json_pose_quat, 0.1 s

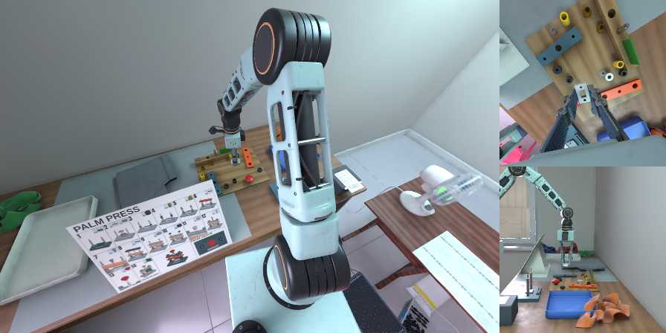R 527 76 136, 1 0 -100, 100 -10 1, 26. Base. Camera -6 119 736, 62 -13 -78, -21 -98 0
{"arm": {"position": [0.527, 0.076, 0.136], "rotation": [0.004, 0.741, 0.671, 0.003], "gripper": 0.026}, "base": [0.000, 0.000, 0.000]}

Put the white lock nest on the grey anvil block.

{"arm": {"position": [0.510, 0.047, 0.160], "rotation": [0.001, 0.726, 0.687, 0.000], "gripper": 0.000}}
